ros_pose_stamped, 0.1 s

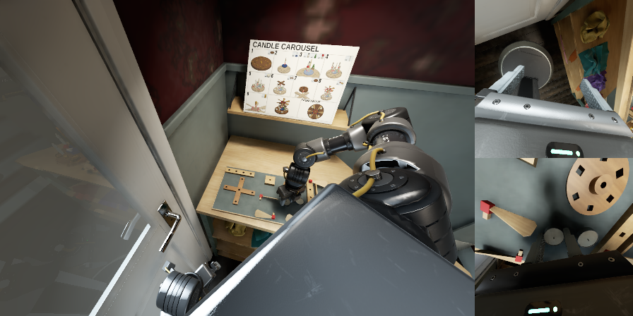R 286 -476 32, 0 0 -100, -27 -96 0, 36. L 253 -19 60, 13 -22 -97, 7 -97 23, 110. Base. Head -38 47. Camera 113 -50 748, 54 -42 -73, -62 -79 0
right_pose: {position: {x: 0.2860, y: -0.4755, z: 0.0321}, orientation: {x: -0.990, y: 0.139, z: 0.000, w: 0.001}}
right_gripper: {position: 0.0360}
left_pose: {position: {x: 0.2527, y: -0.0186, z: 0.0597}, orientation: {x: 0.991, y: 0.044, z: 0.061, w: 0.114}}
left_gripper: {position: 0.1100}
base: {forward: 0.0000, left: 0.0000, turn_left: 0.000}
head: {pan: -0.664, tilt: 0.814}

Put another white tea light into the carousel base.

right_pose: {position: {x: 0.2860, y: -0.4757, z: 0.0489}, orientation: {x: -0.990, y: 0.139, z: 0.000, w: 0.000}}
right_gripper: {position: 0.0264}
base: {forward: 0.0000, left: -0.0001, turn_left: 0.000}
